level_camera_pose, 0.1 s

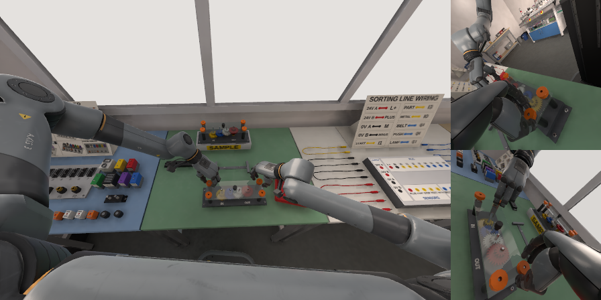R 152 605 309, 0 100 0, -66 0 75, 33, tips 17 22 123, 26 72 125, 6 71 124, -13 40 66. L -71 605 306, 0 100 2, -92 -1 38, 16, tips 22 -30 123, 25 -67 125, 6 -57 123, -14 -43 56. Base. Camera 1505, 0 78 62, 100 0 0
R538651327500600500434500575033t500500500i500500500m500500500r500500500 L482651326500600502408499538016t500500500i500500500m500500500r500500500 B500500500

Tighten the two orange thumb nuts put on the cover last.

L482651326500600502406499535000t496471488i499520494m500507496
